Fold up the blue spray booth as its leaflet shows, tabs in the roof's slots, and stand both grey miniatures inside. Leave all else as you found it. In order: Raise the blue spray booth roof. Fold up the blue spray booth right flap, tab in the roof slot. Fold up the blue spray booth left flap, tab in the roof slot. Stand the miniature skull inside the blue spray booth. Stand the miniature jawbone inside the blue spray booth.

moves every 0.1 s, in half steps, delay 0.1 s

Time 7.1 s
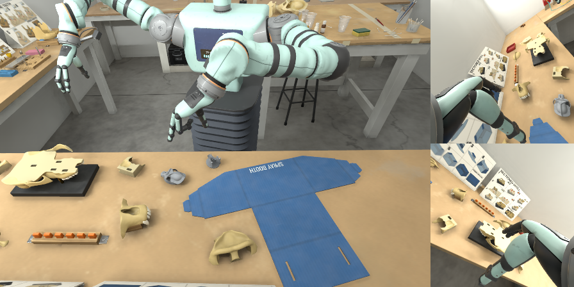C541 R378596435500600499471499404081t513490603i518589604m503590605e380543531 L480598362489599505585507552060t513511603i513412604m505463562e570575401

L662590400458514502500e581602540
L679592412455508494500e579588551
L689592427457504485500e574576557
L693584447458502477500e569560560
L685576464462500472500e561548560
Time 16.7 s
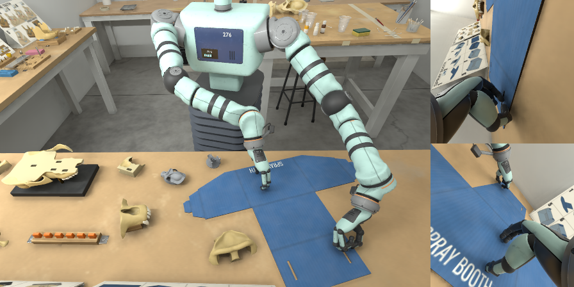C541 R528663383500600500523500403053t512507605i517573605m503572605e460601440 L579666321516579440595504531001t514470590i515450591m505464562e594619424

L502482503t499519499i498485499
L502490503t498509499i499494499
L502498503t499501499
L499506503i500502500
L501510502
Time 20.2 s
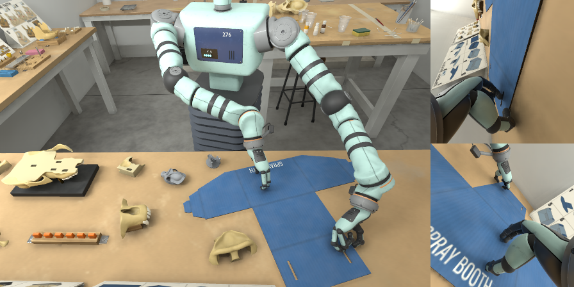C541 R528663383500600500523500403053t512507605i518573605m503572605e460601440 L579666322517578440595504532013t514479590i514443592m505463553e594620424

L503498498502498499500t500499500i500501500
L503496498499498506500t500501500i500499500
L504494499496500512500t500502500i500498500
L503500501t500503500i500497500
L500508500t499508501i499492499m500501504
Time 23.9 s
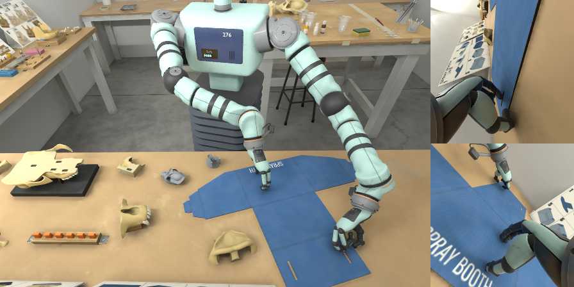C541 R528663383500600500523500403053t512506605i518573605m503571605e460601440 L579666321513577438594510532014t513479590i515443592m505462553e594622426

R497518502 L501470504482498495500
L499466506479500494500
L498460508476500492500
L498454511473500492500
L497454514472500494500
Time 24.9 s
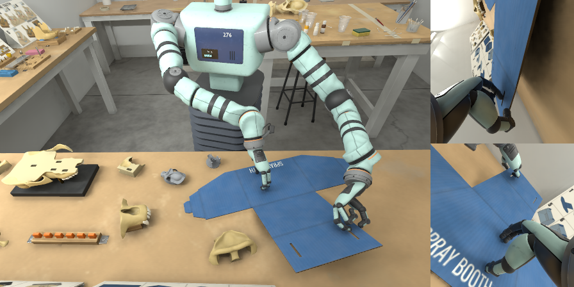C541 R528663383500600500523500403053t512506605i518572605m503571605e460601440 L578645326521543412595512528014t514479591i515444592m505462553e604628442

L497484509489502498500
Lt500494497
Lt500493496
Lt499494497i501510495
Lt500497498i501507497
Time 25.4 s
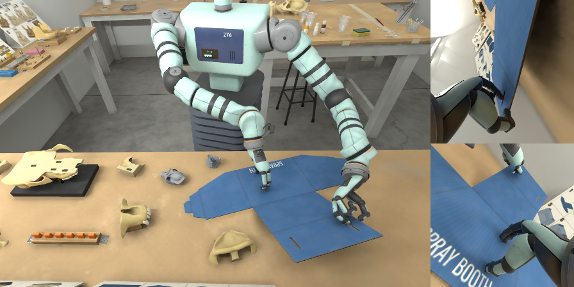C541 R528663383500600500523500403053t512506605i518572605m504571605e460601440 L578642328521535409596513527013t514479591i515444592m505462553e605629445

Lt500499499i500502499
Lt500504501i499493502m500501502
L498498501t499510503i498487502m500501505
Lt498510501i498486500m500502506
Lt499508500m500501506
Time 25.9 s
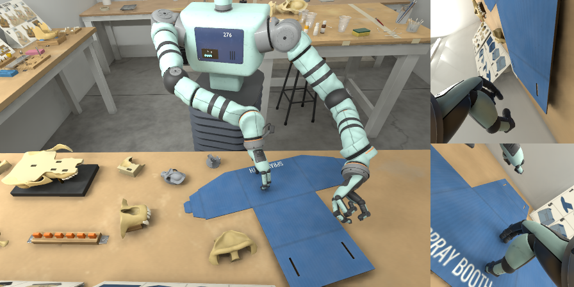C541 R528663383500600500523500403053t512506605i518572605m503571605e460601440 L578642328521535409596513526016t513481591i514442592m505463555e605629445

Lm500500505
hold
hold
hold
L501502497501498502500
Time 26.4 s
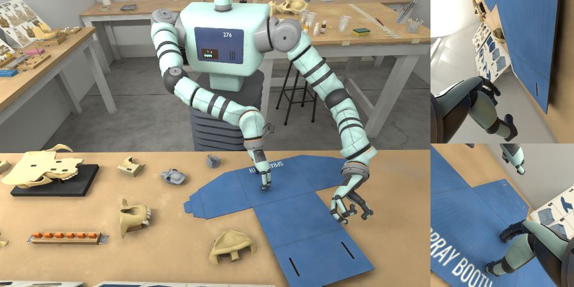C541 R528663383500600500523500403053t512506605i518572605m503571605e460601440 L578642328521535409596513526028t512489591i513433591m505464562e605629445

L504516488512492514500
L508530476523486528500
L510536472528484534500
L513538472528484534500
L513538472528482534500
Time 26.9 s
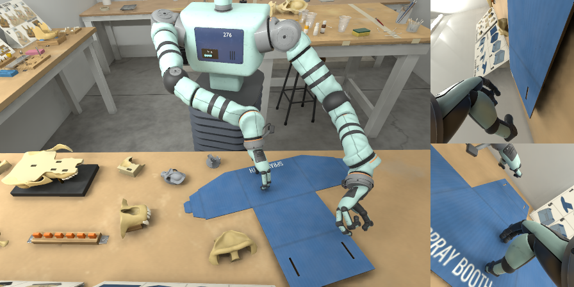C541 R528663383500600500523500403053t512506605i518572605m503571605e460601440 L580648324520551417589525537028t512489591i513432591m505464562e602629440

L510538472527482533500
L506544477521488524500
L502548484515492516500
L500530493507496507500
L501508497
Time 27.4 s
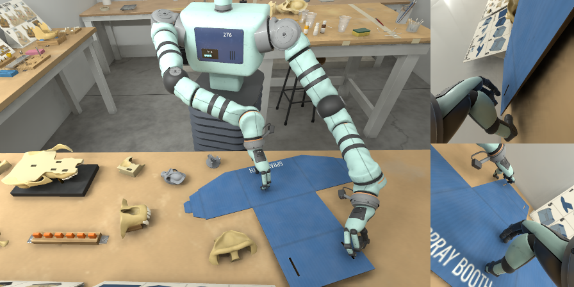C541 R528663383500600500523500403053t512506605i518572605m503571605e460601440 L582663318513573433575537555028t512489591i513432591m505464562e594628431

L500500500
hold
hold
hold
L501498497
L501500497
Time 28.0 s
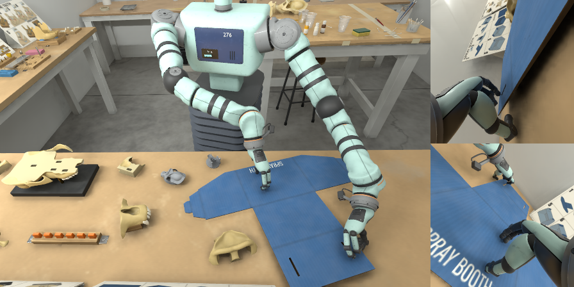C541 R528663383500600500523500403053t512506605i518572605m503571605e460601440 L582663318513573433575537555028t512489591i513432591m505464562e593628431

hold
hold
hold
L492504498500498500500
L485508496500496500500
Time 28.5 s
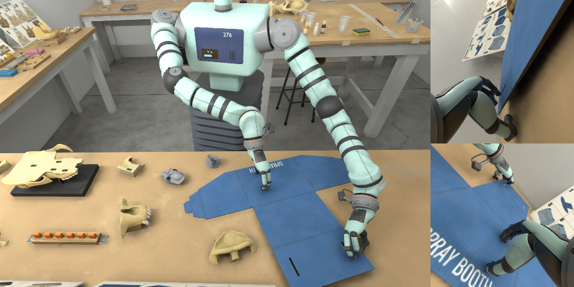C541 R528663383500600500523500403053t512506605i518572605m503571605e460601440 L582663317514573433575537555028t512489591i513432591m505464562e592628430

L481502496
L477492498500502500500
L482468505497514499500t502501500
L487442516494526499500
L489422531492536496500
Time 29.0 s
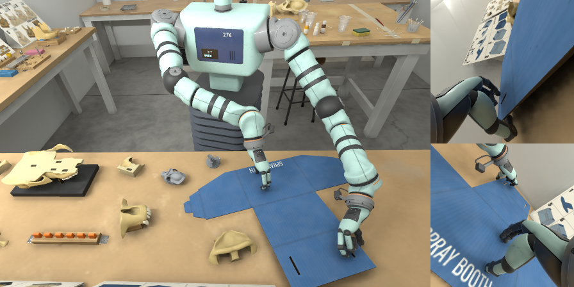C541 R528663383500600500523500403053t512506605i518572605m503571605e460601440 L577660318510572431578537550029t513489591i513433591m505464562e592628430

L490410543491544494500
L487408552491548489500
L481410563490548485500
L477420578488544482500t500499499
L473430590484540479500
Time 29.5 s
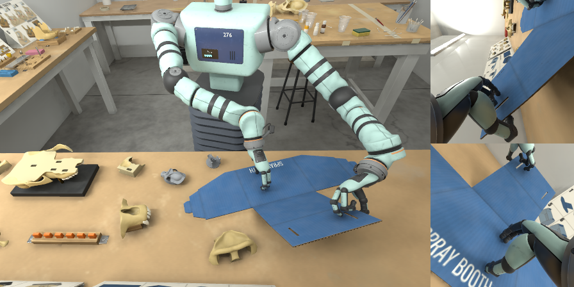C541 R528663383500600500523500403054t512506605i518572605m503571605e460601440 L573638329490566426593532516029t513490591i513432591m505464562e604622436

L470440596477534477500
L468452600472526476500
L468466608467516476500
L470478614464508478500
L469490616462504482500
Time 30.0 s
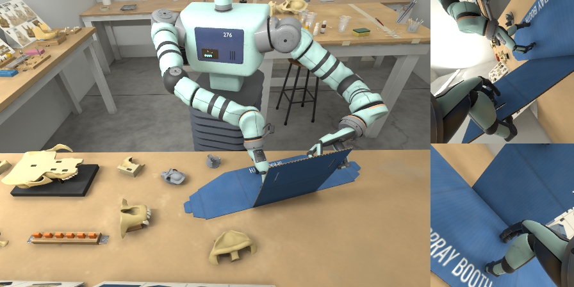C541 R528663383500600500523500403054t512506605i518572605m503571605e460601440 L565623356484551416599509486028t513489590i513432591m505464562e617621454

L470498606464502485500
L481498565477502491500
Lt501501500
hold
hold
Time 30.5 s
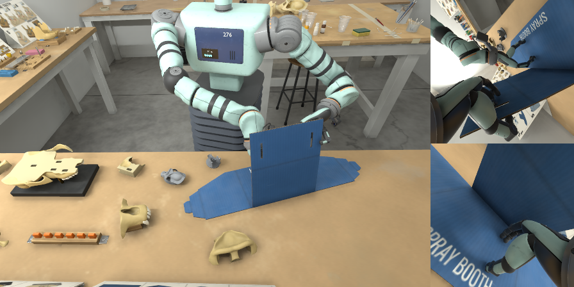C541 R528663383500600500523500403054t512507605i518573605m503572605e460601440 L560621377486530406599494484028t513489590i513432591m505464562e618628475

R497520502
L498498501
L506498472509500503500
L519498423527500511500e509472420
L526502391537498519500t499500500e501464394
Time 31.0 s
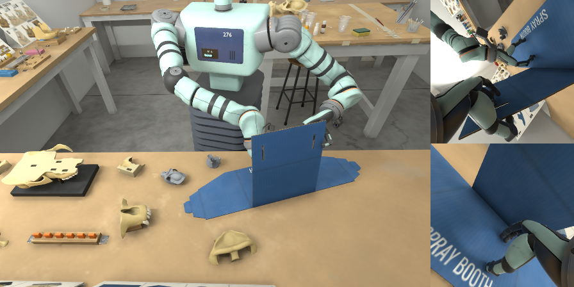C541 R528663383500600500523500403054t512507605i518574605m503573605e460601440 L561621373485535408599498483029t513489590i513432591m505464562e618626473

L528510383539496522500e487468393
L528520390536496522500e473478401
L528528397532494522500
L525534411527492518500
L523538430518492512500
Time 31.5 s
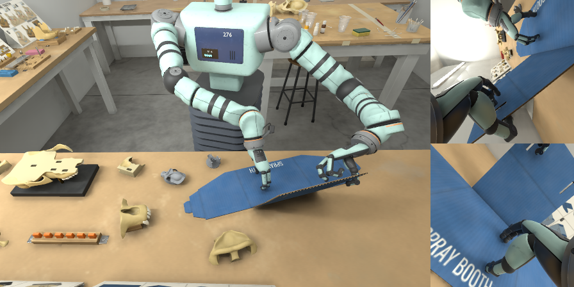C541 R528663383500600500523500403054t512506605i518573605m503572605e460601440 L569628343477560423597523489029t513489590i513432591m505464562e613620445

R497518502 L525534455510494508500
L534526475503496505500
L536510493506490506500
L532488508514480510500
L525466519521470517500
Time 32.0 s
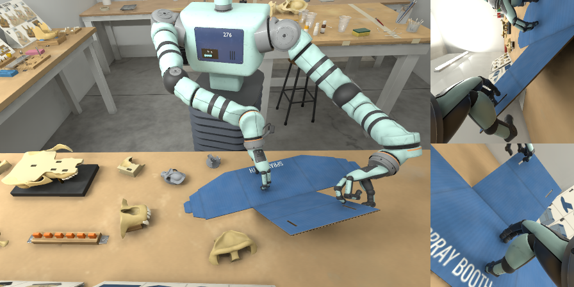C541 R528663383500600500523500403054t512506605i518572605m503571605e460601440 L577634335477565428595532499029t513489590i513432591m505464562e607619436

L518450527530462523500
L513444530534458526500
L512442528532458527500
L509446525533458528500
L505452518534460530500e542406520
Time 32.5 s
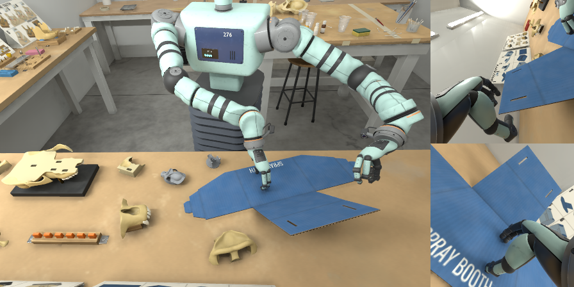C541 R528663383500600500523500403054t512506605i518573605m503571605e460601440 L583621343486580442578545544029t513489590i513432591m505464562e620609446

L497462502533460528500e527402504
L486476483533458528500
L480486470533458528500
L478488467533458528500
L478488464533456528500
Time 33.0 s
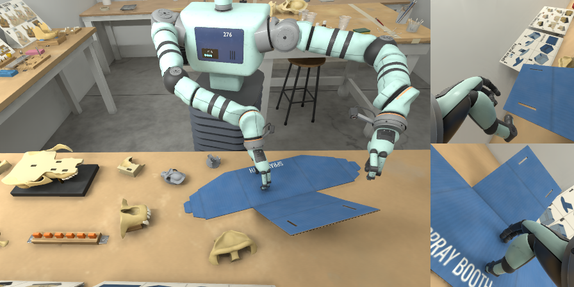C541 R528663383500600500523500403054t512506605i518573605m503572605e460601440 L580615341481591464540541582029t512489590i513432591m505464562e625585445

L479490461533456528500
L477490462533456528500
L477490462532456527500
L478492464534458526500
L477494465535458527500
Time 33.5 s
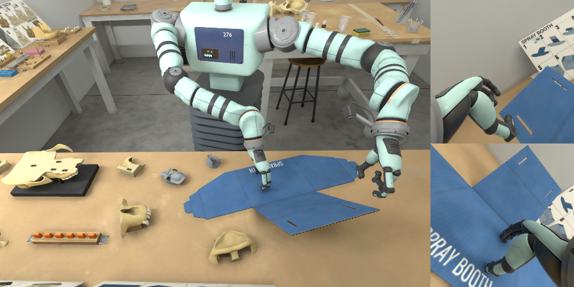C541 R528663383500600500523500403054t512506605i518573605m503572605e460601440 L575613333469593481498519598029t512489590i513432591m505464562e617584431

L481494474526466521500
L490496488511484509500
L496498498
hold
hold
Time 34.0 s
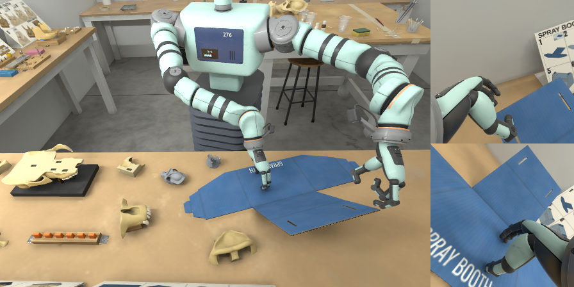C541 R528663383500600500523500403054t512506605i518573605m503571605e460601440 L571612328459591490474499597029t512489590i513432591m505464562e610585423

Lt501500501i500499502m500500501
Lt502503506i500494508m499499510
Lt503510511i502487512m499491527
Lt498517511i503485510m498467539
Lt499517507i504489506m499450532
Li503495502m499463516
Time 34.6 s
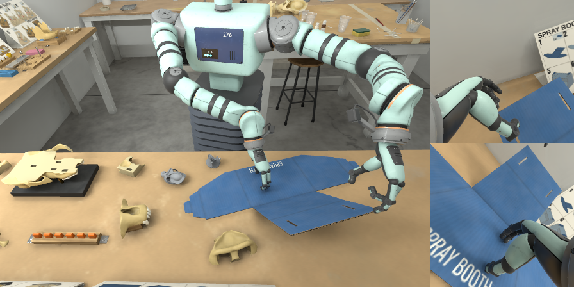C541 R528663383500600500523500403054t512506605i518573605m503571605e460601440 L571612328459591490474499597050t514499601i514419603m504455590e610585423

Lt500504500i502497500m500478502
Lt500502499i501497499m500489499
hold
Lt500501500m500496500
hold
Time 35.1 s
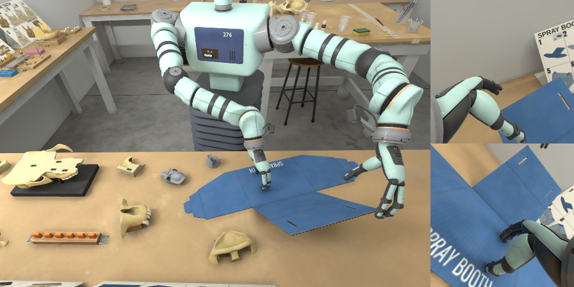C541 R528663383500600500523500403054t512506605i518573605m503571605e460601440 L571612328459591490474499597081t513510603i517411604m503411605e610585423

hold
L500500500t500497501i500502501m500501500
L499512498t500490501i500510501m500506500
L498524494t500489501i500516501m500512500
L497530492t499488500m500512500
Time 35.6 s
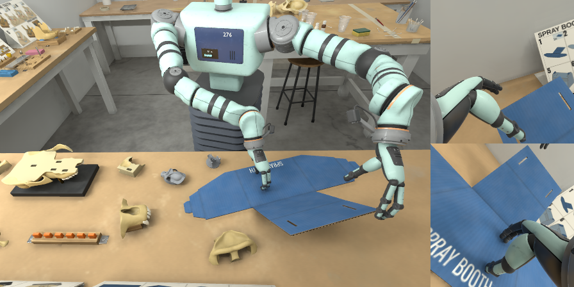C541 R528663383500600500523500403054t512506605i518573605m503571605e460601440 L571613328459591490474499597081t513507604i517414605m503412605e610585423

L497532492t499489500i500511500m500512500
L497532492t500490500i500505500m500512500
L496532493t500494500i500505500m500505500
L497530495t500496500m500505500
L497528495t500494500i500505500m500502500
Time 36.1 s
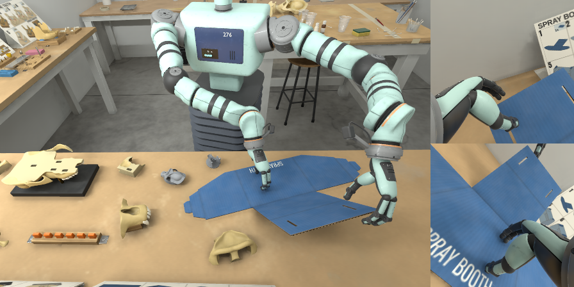C541 R528663383500600500523500403054t512506605i518573605m503571605e460601440 L571623326459591490474499597048t513491605i517430605m503430605e608590422

L498518497t500499500i500501500
Lt500495500i500504500m500503500
Lt500502500i500499500m500501500
hold
Lt500498500i500503500m500503500
Lt500495500i500505500m500505500
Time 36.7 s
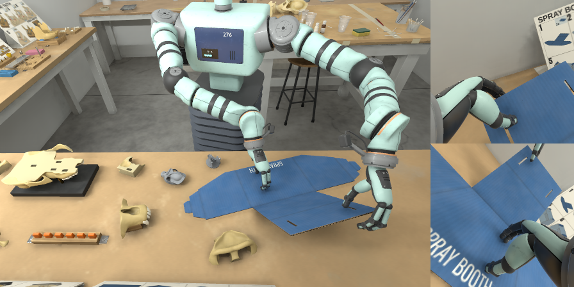C541 R528663383500600500523500403054t512506605i518573605m503571605e460601440 L570627325459591490474499597042t513488605i517434605m503433606e608592422

Lm500505500
Lt500495500i500505500m500506500
Lt500495500i500505500m500506500
Li500505500m500506500
Lt500495500i500505500m500506500
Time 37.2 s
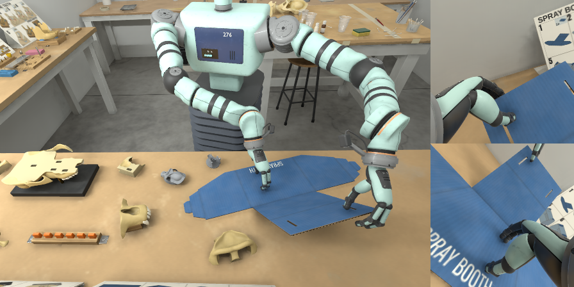C541 R528663383500600500523500403054t512506605i518573605m503571605e460601440 L570627325459591490474499597030t513482605i517440605m503440606e608592422

Lt500495500i500505500m500506500
Lt500495500i500505500m500506500
Lt500495500i500505500m500506500
Lt500495500i500505500m500506500
Li500501500m500506500
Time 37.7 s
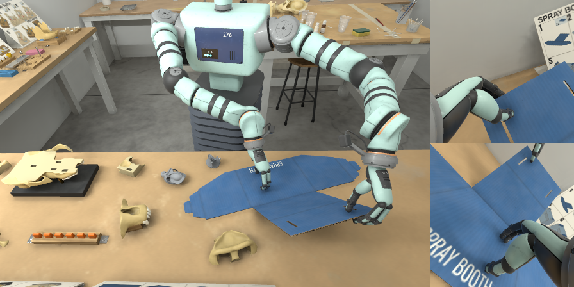C541 R528663383500600500523500403054t512506605i518573605m503571605e460601440 L570627325459591490474499597014t513475605i517448605m504450606e608592422

Lt500500499m500506499
Lt500493498i500506498m500502499
Lt501482494i500513495m500503497
Lt503473489i499519493m500506496
Lt503472487i499518492
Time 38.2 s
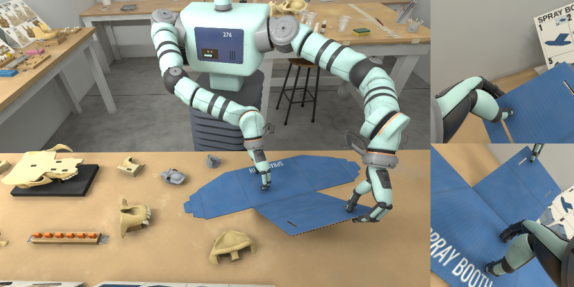C541 R528663383500600500523500403054t512506605i518573605m503571605e460601440 L570627325459591490474499597006t513472604i518450605m504457604e607592422

hold
Lm501505497
Li501515494m501506497
L496484519497500499500
L490464550494500499500
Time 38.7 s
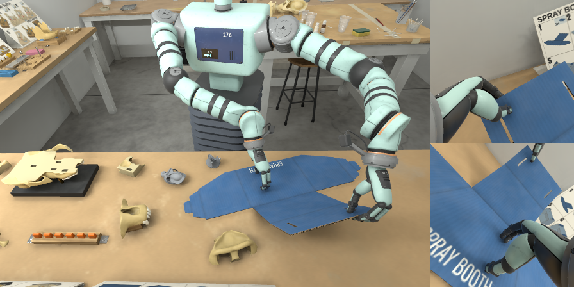C541 R528663383500600500523500403054t512506605i518573605m503571605e460601440 L570626326459591491474498597001t513469604i515453604m503458604e607592422

L485452572492500498500
L481450580493500497500t501478490m501507496
L481456584492500498500
L479464588489500498500t500481491m501509495
L481474587485500496500
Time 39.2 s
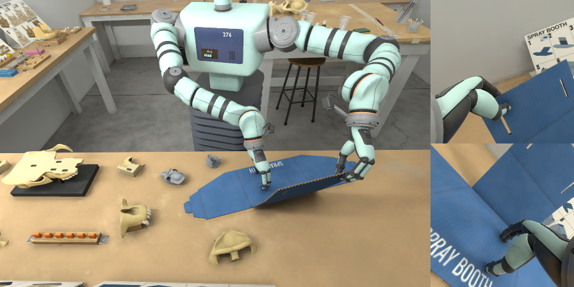C541 R528663383500600500523500403054t512506605i518573605m504572605e460601440 L565613345460590482474507596000t515465603i515455604m504457604e619581434

L482486581479500494500
L484498573476500492500t499481491m500510494
L486506567472500490500
L488516558470502491500
L490526550468502492500t497482491m499511493
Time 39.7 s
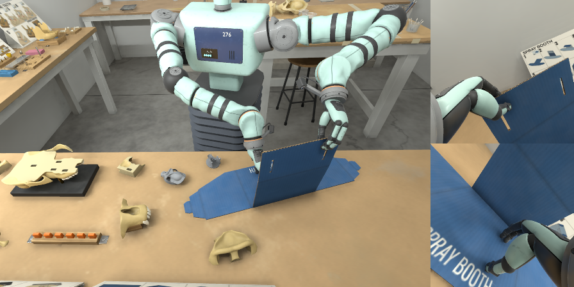C541 R528663383500600500524500403054t512507605i518574605m504572605e460601440 L560609365467586460475533591000t516465602i515455604m505456604e625564448

R497520499 L489532545468500492500t500480490m499507496
L490536543468500492500
L494532530477500494500
hold
hold
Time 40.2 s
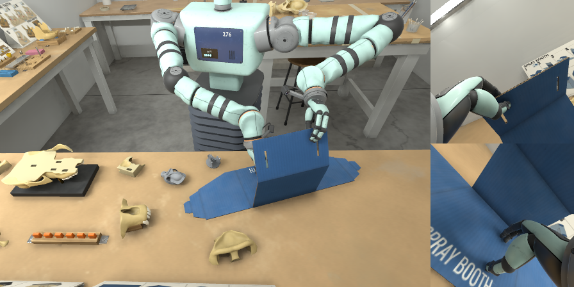C541 R528663383500600500523500403054t512507605i518574605m504573605e460601440 L558613375472573438480559578000t517462602i515453605m505453605e627570451

hold
L502506499
R496518501 L502506499500500500500
R486498507500498500500e479486490 L500514507492500498500
R472476512e455466479 L496524519483500497500
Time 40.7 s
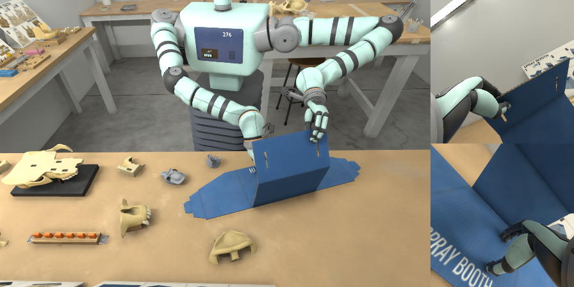C541 R528663383500600500524500403054t512506605i518573605m504572605e460601440 L558614375472573438480559578000t516463602i515453605m505453605e628571451

R454458507498498501500m500501500e441464479 L492528527478500495500e508600523
R435452500t500499499e428468485 L491526530477498494500e505610530
R413456488500498500500e417472490 L492526532476498492500t501480489
R395464476i500501500e411474496 L491528530474500493500
R389470466e412488505 L490532525475500495500
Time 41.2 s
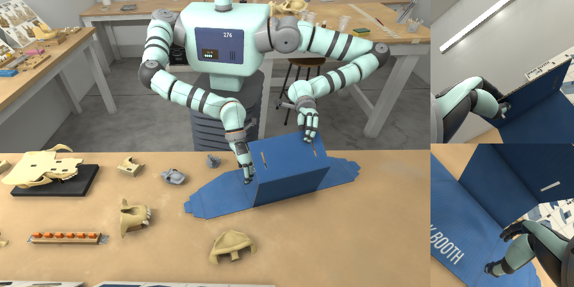C541 R511654382499600499526499403057t512505604i518574605m504575605e442592435 L556620381477558422484577562000t516464602i515454604m505453605e629593456

R389476459e420494510 L493536522477500494500
R391490452e434498513 L494538521477500494500
R394502448 L493538519475500495500
R397506446 L494540521475500495500
R405506448 L494540521478500495500t503478488i502513494
